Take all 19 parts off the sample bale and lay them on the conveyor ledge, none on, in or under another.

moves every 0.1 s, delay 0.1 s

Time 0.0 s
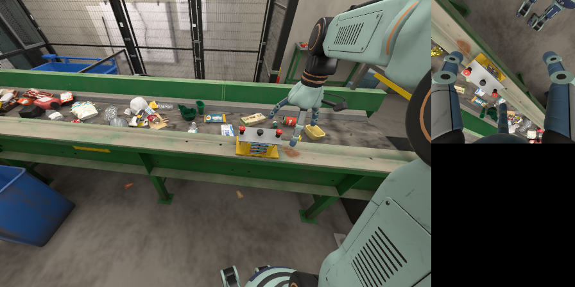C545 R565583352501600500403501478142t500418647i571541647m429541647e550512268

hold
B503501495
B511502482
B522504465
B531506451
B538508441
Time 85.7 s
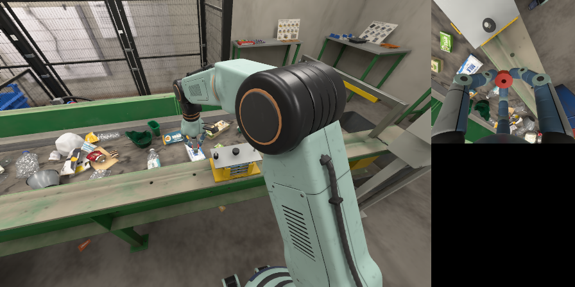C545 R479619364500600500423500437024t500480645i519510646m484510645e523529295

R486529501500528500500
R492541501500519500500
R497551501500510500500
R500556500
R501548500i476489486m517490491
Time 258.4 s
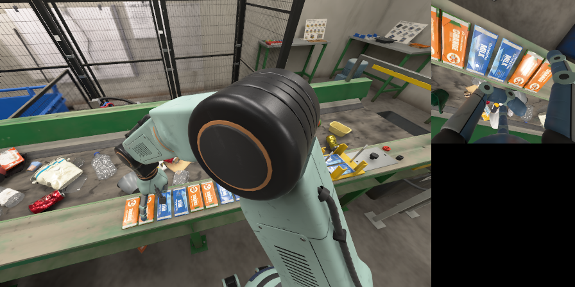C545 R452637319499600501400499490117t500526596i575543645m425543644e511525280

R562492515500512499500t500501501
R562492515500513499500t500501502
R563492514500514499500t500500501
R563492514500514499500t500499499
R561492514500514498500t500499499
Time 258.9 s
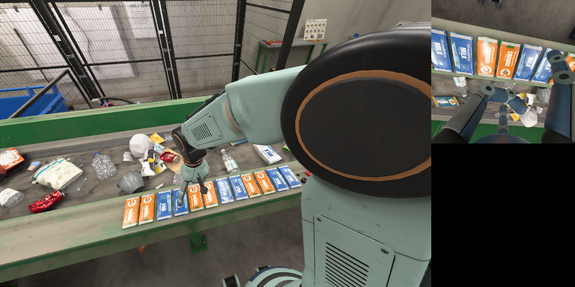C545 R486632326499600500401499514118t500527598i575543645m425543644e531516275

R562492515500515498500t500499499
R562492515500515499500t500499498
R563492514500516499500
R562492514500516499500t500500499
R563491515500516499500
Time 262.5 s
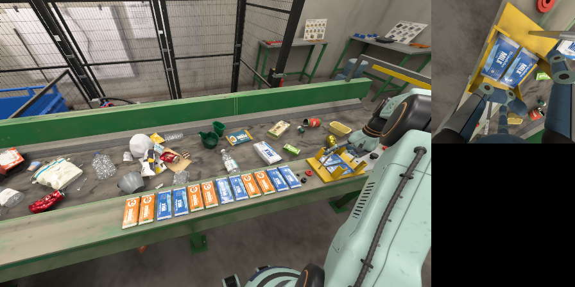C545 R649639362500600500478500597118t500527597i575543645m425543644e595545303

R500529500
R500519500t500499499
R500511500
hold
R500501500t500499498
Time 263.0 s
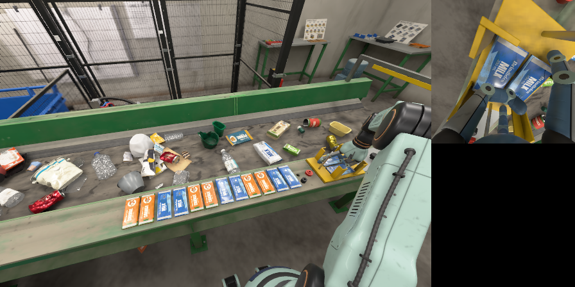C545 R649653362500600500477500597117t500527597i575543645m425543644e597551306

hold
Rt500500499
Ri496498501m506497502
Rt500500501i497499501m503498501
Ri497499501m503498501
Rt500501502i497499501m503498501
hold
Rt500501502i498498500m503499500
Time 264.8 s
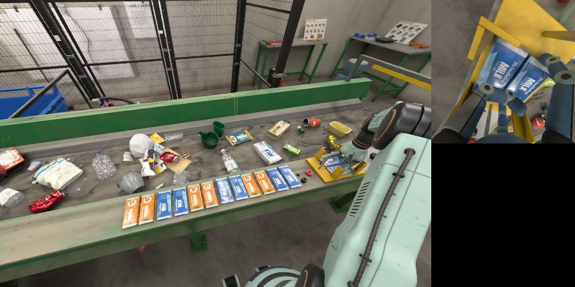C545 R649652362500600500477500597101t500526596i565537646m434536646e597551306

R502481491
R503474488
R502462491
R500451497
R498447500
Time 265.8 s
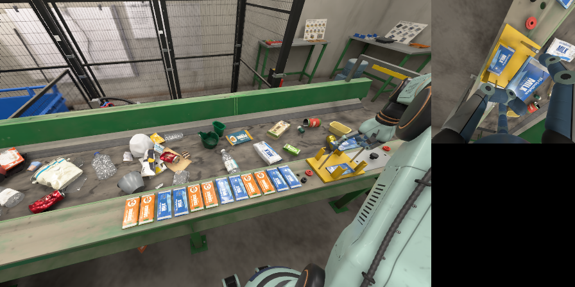C545 R644618356500600500478500597102t500527597i565537646m434537646e587533295

hold
hold
R499500500
hold
R492500499500499500500
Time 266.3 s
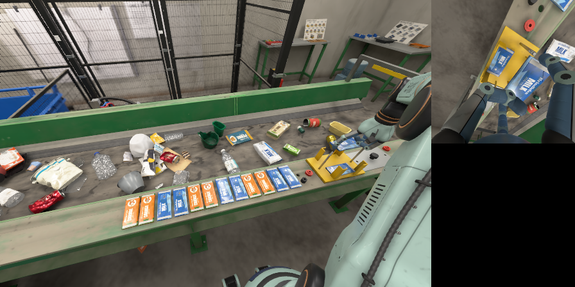C545 R643617356500600500478500597102t500527597i565537646m434537646e586533295

R479500497500498500500
R462499495500496500500
R448499493500494500500
R441499492500492500500
R439499492500491500500
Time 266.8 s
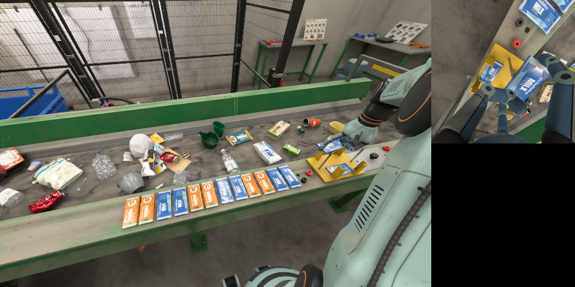C545 R624618354500600500470500595102t500527597i565537646m434537646e577526291

R439501491500490501500
R439502490500489501500
R439503489499489501500
R440504489499489501500
R438506488500488501500
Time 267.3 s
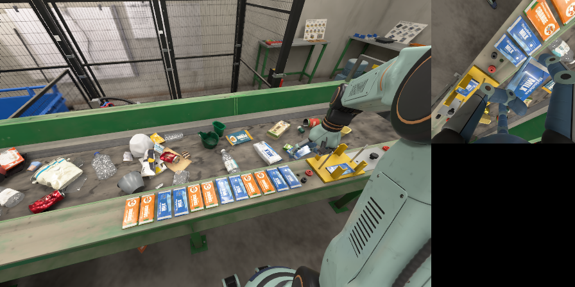C545 R591619348501600500452500588102t500527597i565537646m434537646e560517280

R439507487500487501500
R440507487500486501500
R440507487500486501500
R439507487499486501500
R440506488499486501500
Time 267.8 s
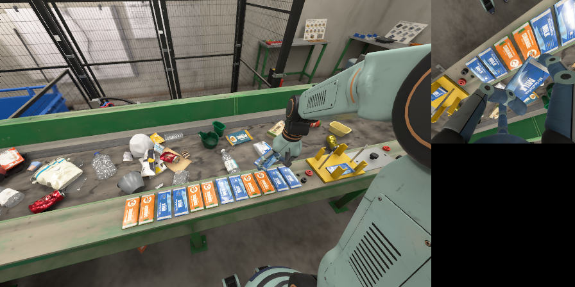C545 R558623341501600501432500573102t500527597i565537646m434537646e550512270

R439506488500486502500
R439507487500485502500
R440508487499485501500
R440508488499486501500
R439507488500485501500
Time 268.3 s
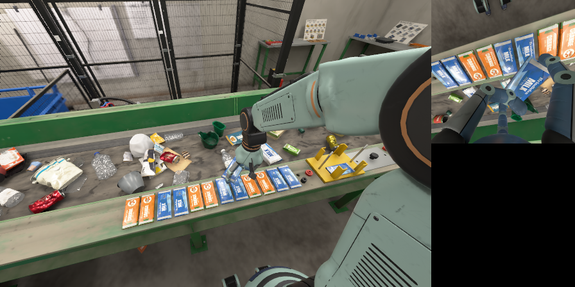C545 R525627334501600500414501552102t500527597i565537646m434537646e544512268

R439507487500485501500
R439507487500486502500
R438508488499486502500
R438508488499486501500
R439508488500486501500
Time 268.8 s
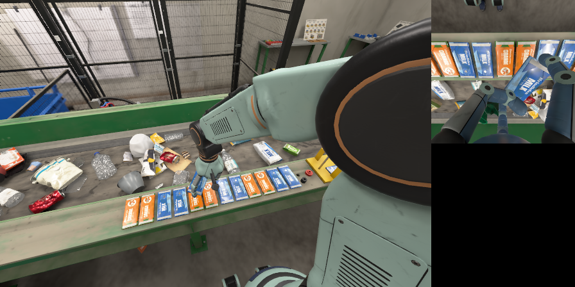C545 R492630327501600500404501527102t500527597i565537646m434537646e535515273

R439507487500487501500
R438507487499487501500
R439508488499488501500
R439509488500488502500
R439508488500489502500
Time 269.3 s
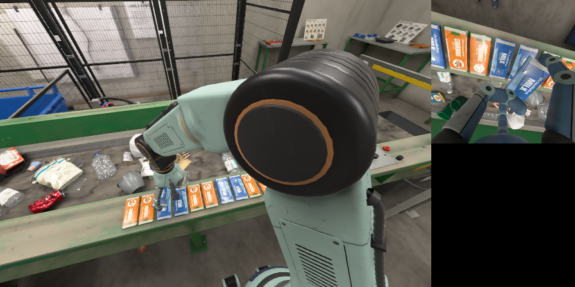C545 R459634320501600500400501503102t500527597i565537646m434537646e518522278

R438508487500490501500
R439509488500491501500
R439510488500491501500
R443516488500492501500
R448526489500494501500
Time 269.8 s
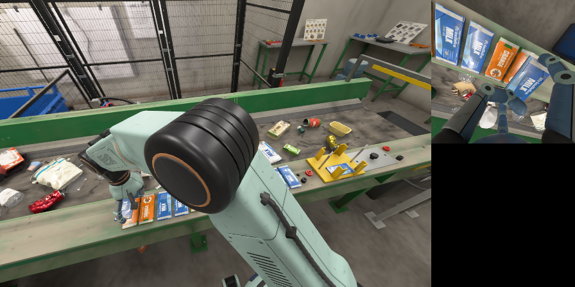C545 R426639313501600500401501484102t500527597i565537646m434537646e497535280

R461532493500496501500
R478535496
R491530499
R498519501
R500510501
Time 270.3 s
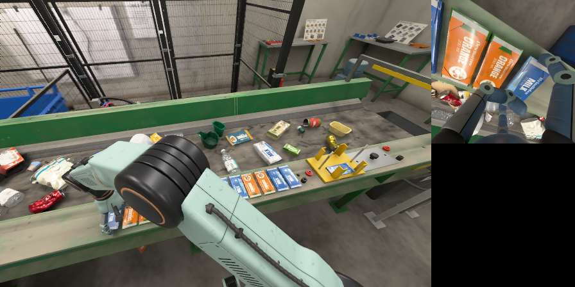C545 R411655310501600500402500479102t500527597i565537646m434537646e482551281

hold
R500501500
hold
hold
Rt500499499i502501500m497502500
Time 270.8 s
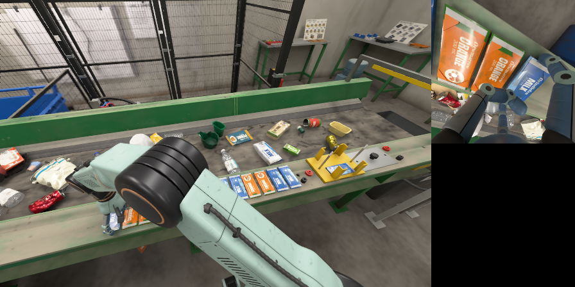C545 R412656311500600500402500479102t500527597i565537646m434537646e481552282

hold
Ri501501501
Ri502501500m497502499
Rt500500501i502502500m498502500
Ri503502499
Rt500501501i503502499
Rt500501501i503502499m499501500
Rt500501502
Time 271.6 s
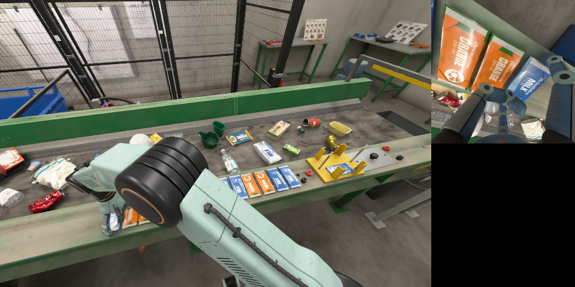C545 R412656311500600500402500479110t500526597i570540646m429540645e481552282

Rt500500501i502502500m498502500
Rt500499499i502502500
Rt500499499i503502499m498502499
R500498500t500499498
R500489500
R502478500
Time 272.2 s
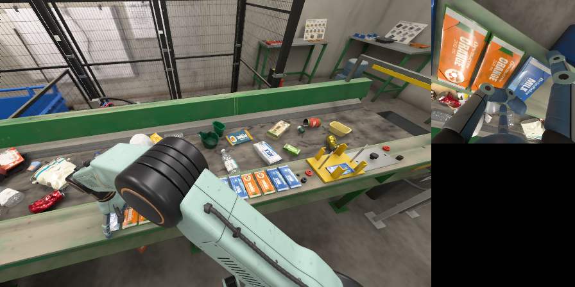C545 R412656311500600500402500479116t500526597i574543645m426543645e481552282

R511468502500502500500
R524462504500504500500
R540468507500505500500
R552479509500507499500t500501501
R558487511499508499500
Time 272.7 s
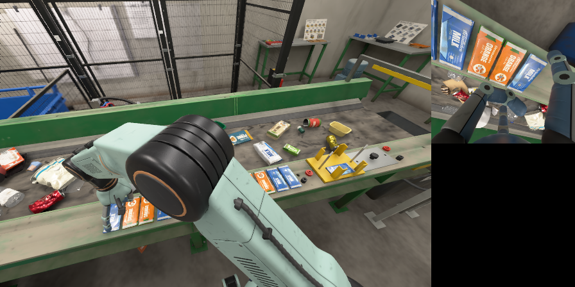C545 R422640312499600500401499484117t500526596i575544644m425544644e492539280

R560491511499509499500t500501501
R561492511500510499500t500501502
R561493511500510499500t500500501
R561493511500511499500t500499499
R561493511500511499500t500499499
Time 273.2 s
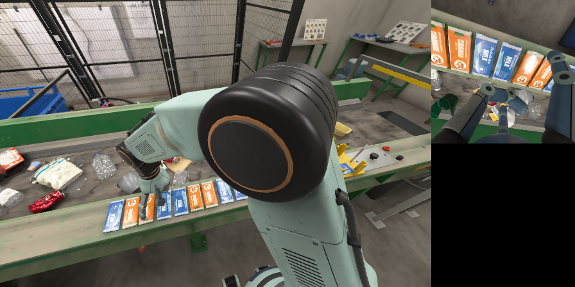C545 R454635318499600500400499501118t500527598i575544644m425544644e514523278

R561492511500512499500t500499498
R560492511500513499500
R560493511500513499500
R561493511500513499500
R561493511499513499500
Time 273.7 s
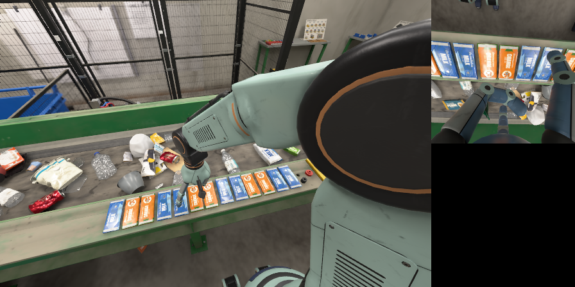C545 R487631323499600500403499524117t500526596i575544644m425544644e533515272

R561493511499514498500t500500501
R561493511500514498500
R561492511500514499500t500501501
R560492511500514499500t500501501
R561493512500514499500t500501502
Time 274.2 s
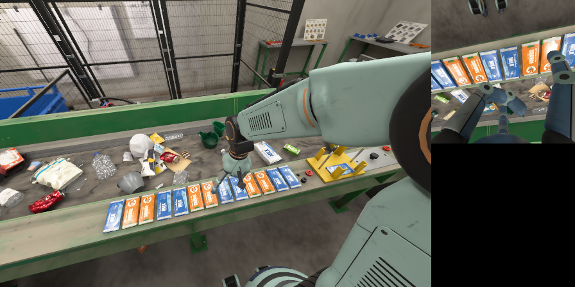C545 R520627329499600500412499548117t500526597i575544644m425544644e544511265

R561493512500514498500t500500501
R560493511500514498500t500499498
R560493511500514498500t500499499
R562493512500514499500t500499498
R562493512500513499500
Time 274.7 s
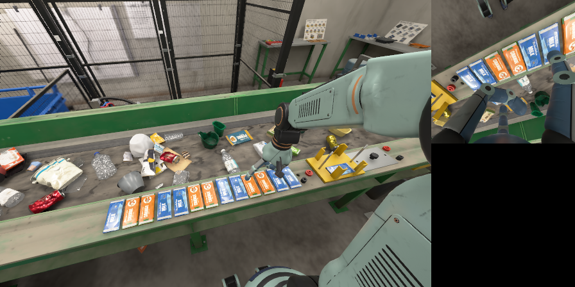C545 R550623334499600500426499567117t500526597i575544644m425544644e548511264

R561493511500513498500
R561493511500513498500
R561494511500512499500
R562495512500512499500t500500501
R562496512500512499500t500501501
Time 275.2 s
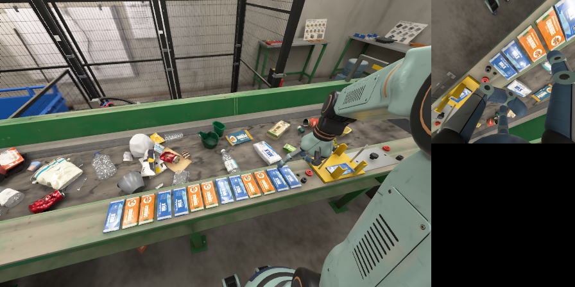C545 R586619340499600500446499584117t500526595i575544644m425544644e555513272

R561498512500511499500t500501501
R562499512500510499500t500501501
R562500511500510499500t500501502
R562501511500509499500t500500501
R562501512500508499500t500499498
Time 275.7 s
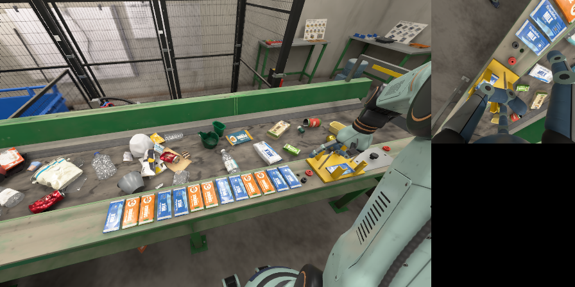C545 R619617345499600500465500594118t500527598i575544644m425544644e571520284

R559502511501508499500t500499499
R553503510501506498500t500499498
R543505508500504499500
R526507505500502499500
R511508502
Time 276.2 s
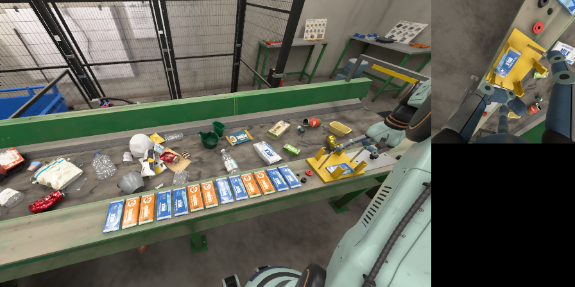C545 R649618351499600500477500597117t500526596i575544644m425544644e589533293

hold
R500501500t500500501
Rt500501501
Rt500501501
R500502500t500501502
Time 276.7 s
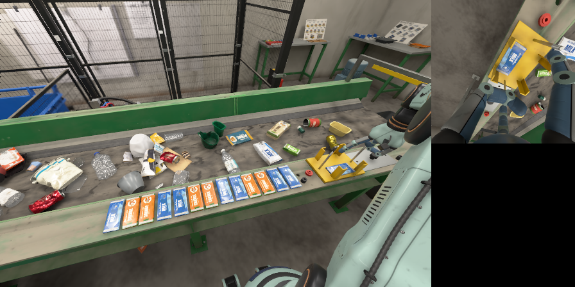C545 R652620351500600500477500597117t500526596i575544644m425544644e591535294

R500512500
R500524500
R500535501t500499498
R500541501t500499499
R500541500t500499499
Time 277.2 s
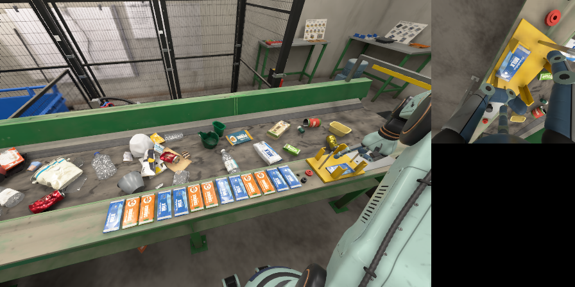C545 R652632351500600500477500597117t500526597i575544644m425544644e593537296

R500541499t500499499
R500536499t500500499
R500527500
R500519500
R500511500
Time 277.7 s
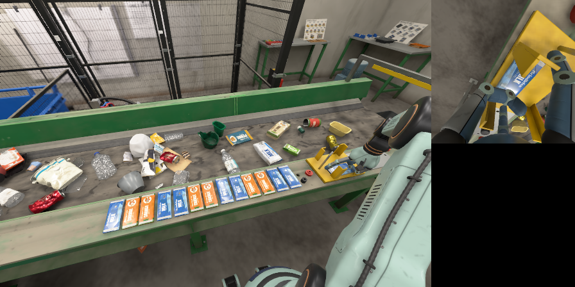C545 R652651351500600500477500597117t500526596i575544644m425544644e597545300

R500506500t500500501
hold
Rt500501502
Rt500501502
Rt500500501i496497501m505497502
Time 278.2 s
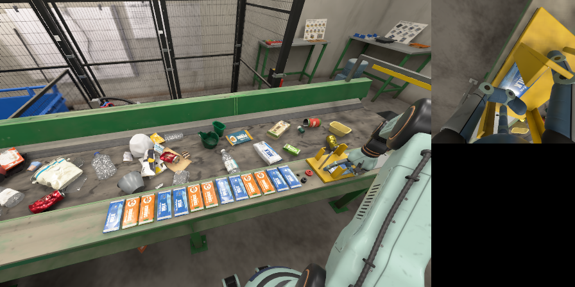C545 R652653351500600500477500597117t500527598i575544644m425544644e598546301

Rt500499499i497498501m504497502
Ri497498501m504497501
Rt500499499i497498501m503498501
Rt500500498m503498500
Ri497498501m503498501
Rt500500499i497499500m503498500
Ri497499500m504498500
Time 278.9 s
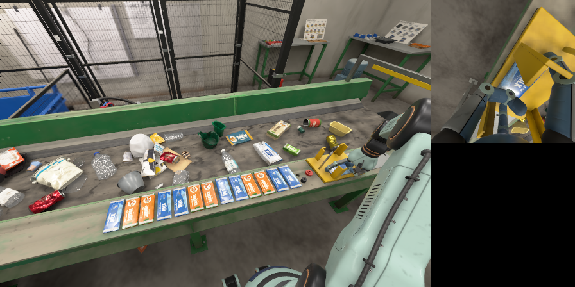C545 R652653351500600500477500597107t500526596i569540646m432539646e598546301

Rt500500501i497499500
Ri496498501m505498501
Rt500501502i495498501m507497502
Rm508497502
Rt500501502
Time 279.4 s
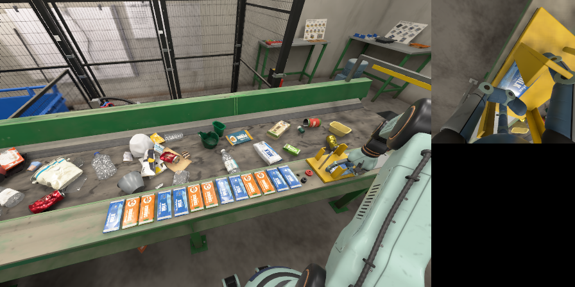C545 R652653351500600500477500597103t500526597i567538646m435537646e598546301

R499499500
R498497504t500499498m506499501
R498493509
R498485511
R498475509
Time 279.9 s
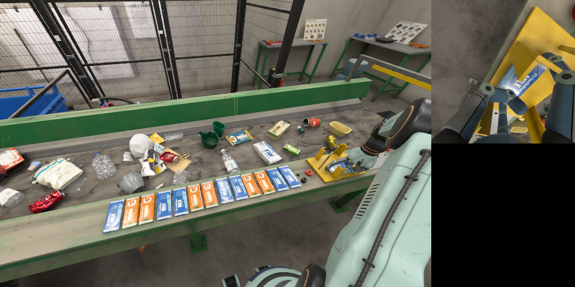C545 R651651353500600500477500597102t500526596i568538646m436536646e597546302

R499460505
R499449502
R498444500
R494448499
R485462497
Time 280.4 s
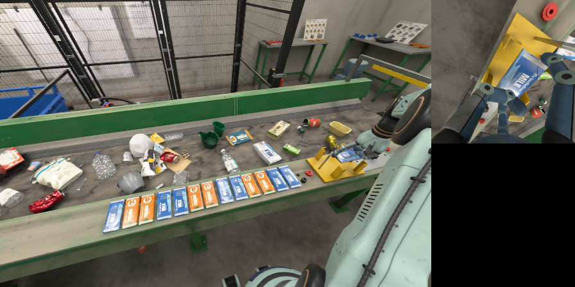C545 R651629356500600500477500597102t500526596i568538646m436536646e592539298

R479480495
R485491496
R494497499
hold
hold
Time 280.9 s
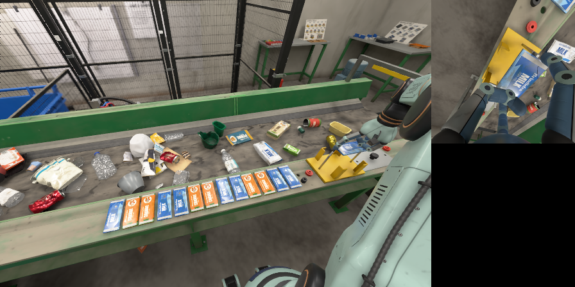C545 R644617354500600500477500597102t500526596i568538646m436536646e586532294

hold
R500500499
R492500499
R478500498500498500500
R461500496500496500500
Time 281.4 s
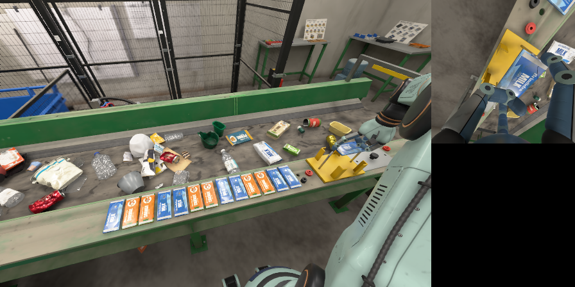C545 R641618354500600500477500597102t500526596i568538646m436536646e585531293

R447499494500494500500
R440499493500493500500
R438499493500492501500
R438500492500491501500
R438502491500490501500
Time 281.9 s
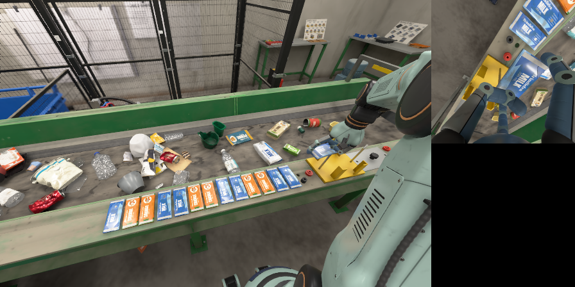C545 R611617351500600500465500594102t500526596i568538646m436536646e569521286

R438504490499490501500
R439505489499489501500
R439505489500488501500
R439505488500488501500
R440506487500488501500
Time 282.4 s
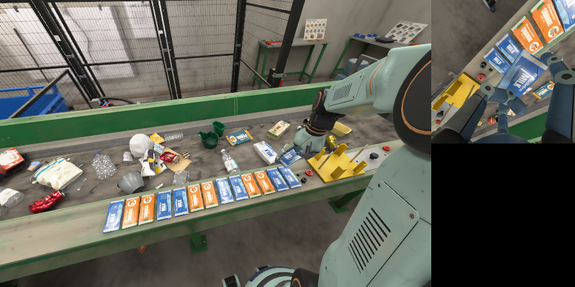C545 R577620345501600500446500584102t500526596i568538646m436536646e555514275

R439507488500488501500
R439506488499488501500
R438506487499487501500
R439506488500486501500
R438507488500486502500
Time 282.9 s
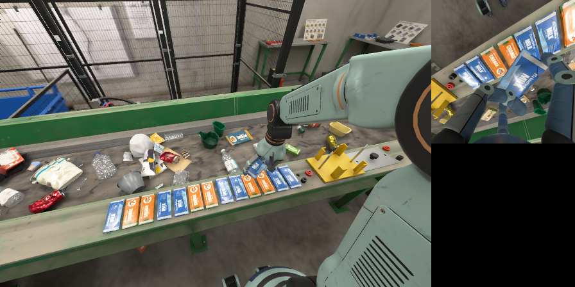C545 R544624338501600500428501569102t500526596i568538646m436536646e547512267

R437507487500486502500
R438507487499487501500
R438506488499486501500
R438507488500486501500
R437507488500486501500
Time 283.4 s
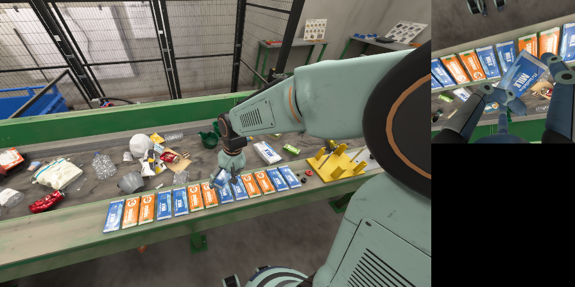C545 R510627331501600500412501547102t500526596i568538646m436536646e542512269

R438507488499486502500
R437507488499486502500
R437507488500487501500
R438507488500487501500
R437507487500487501500
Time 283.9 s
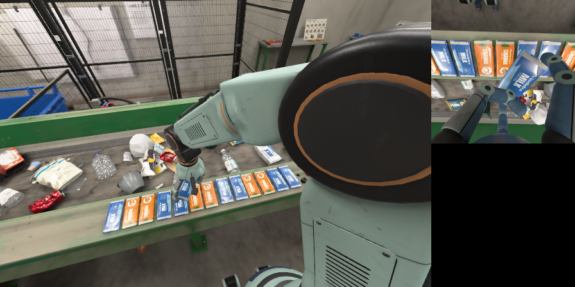C545 R477631324501600501403501524102t500526596i568538646m436536646e528517275

R437507487500488501500
R437507488499488501500
R438508488499488501500
R439508488500489502500
R437508488500490502500
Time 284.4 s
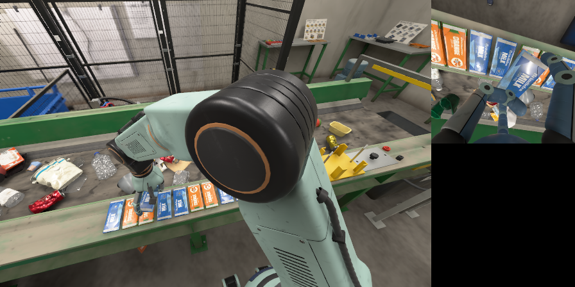C545 R443634317501600500400501501102t500526596i568538646m436536646e509526279

R439507488500490501500
R438508487500491501500
R439508488500492501500
R441512488500492501500
R443520488500493501500
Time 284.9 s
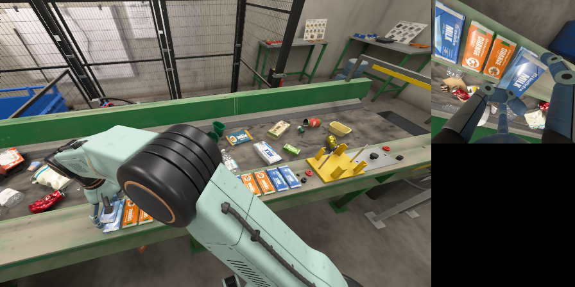C545 R409638310501600500401501484102t500526596i568538646m436536646e486544280

R453530491500495501500
R470538495
R486535498
R496524500
R499513501
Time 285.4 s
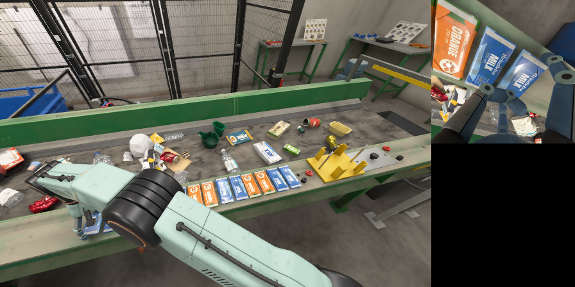C545 R392654307501600500403500478102t500526596i568538646m436536646e470568278

hold
hold
hold
hold
R500500500t500501502i504502499m499501501
Rt500501501m498501500
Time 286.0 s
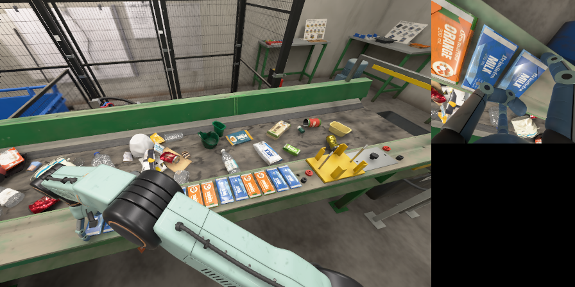C545 R392656307500600500402500478102t500526596i568538646m436536646e470569279

Rt500500499i505503499
Ri504502499m497502500
Rt500499499i504502499m497502500
Ri502502500m497502500
Rm497503499
Rm496503499
hold
Rm496502499
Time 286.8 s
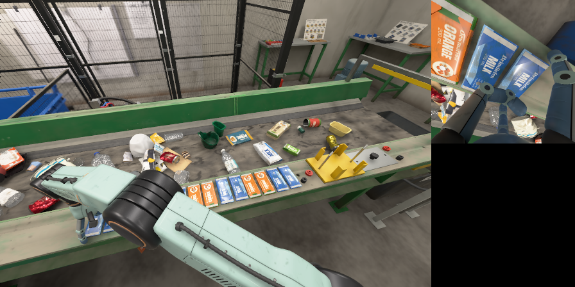C545 R392656307500600500402500478115t500526596i576543644m428542646e470569279

Rt500501501
Rm498501499
R500498500t500501502
R500488500t500501502
R500476500t500500501
R503462499t500499498
R508455498t500499499
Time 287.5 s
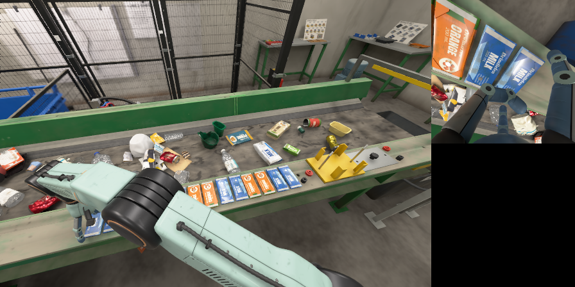C545 R392651307500600500402500478118t500527598i576543644m425543644e471567278

R518462496t500499498
R524478494
R517490496
hold
hold
